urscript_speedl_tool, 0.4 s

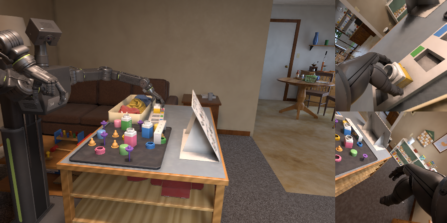R -376 188 729, 0 100 0, 98 0 18, 56, tips 13 5 105, 20 74 105, 5 74 105, -9 34 55, -18 33 50. L -62 443 1681, 0 100 0, -100 0 1, 67, tips 12 1 105, 20 -79 105, 6 -79 105, -8 -35 52, -18 -33 48. Base. Camera 521, 1 27 96, 100 -4 0

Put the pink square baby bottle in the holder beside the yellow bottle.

speedl(in_tool([0.000, 0.000, 0.000, 0.00, 0.00, 0.00]), a=5) # right
rq_move(77) # right
set_thumb([0.000, 0.000, 0.000]) # right
set_index([0.000, 0.000, 0.000]) # right
set_middle([0.000, 0.000, 0.000]) # right
set_ring([0.000, 0.000, 0.000]) # right
set_little([0.000, 0.000, 0.000]) # right
speedl(in_tool([0.030, 0.006, -0.059, -0.01, 0.00, 0.02]), a=5) # left
rq_move(41) # left
set_thumb([0.000, 0.000, 0.000]) # left
set_index([0.000, 0.000, 0.000]) # left
set_middle([0.000, 0.000, 0.000]) # left
set_ring([0.000, 0.000, 0.003]) # left
set_little([0.000, 0.000, 0.000]) # left
set_base([0.000, 0.000, 0.000])
